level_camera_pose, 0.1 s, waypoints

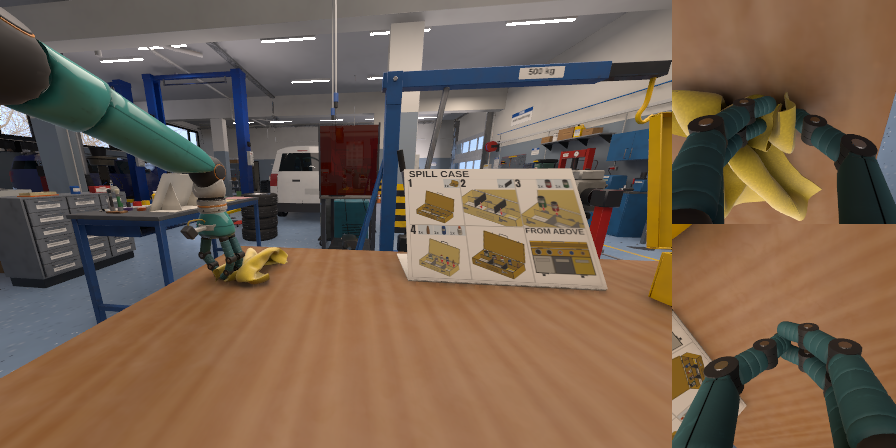R 416 53 170, 6 99 12, -46 14 -88, 0, tips 0 -3 144, 12 2 146, -12 3 146. L -279 225 511, 1 100 2, -96 1 28, 16, tips 0 13 146, 12 -15 147, -12 -24 147. Base. Head 22 12. Camera 1095, 0 21 98, 100 0 0
R604513292506599512454514412000t500500500i500500500m500500500 L430556378501600502404501528016t500500500i500500500m500500500 B500500500 E500500

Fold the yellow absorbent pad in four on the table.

R604513293506599513455515412000t500504498i500496498m500495498 L430557378500600502404500528006t500495500i500506500m500504500 B500500501
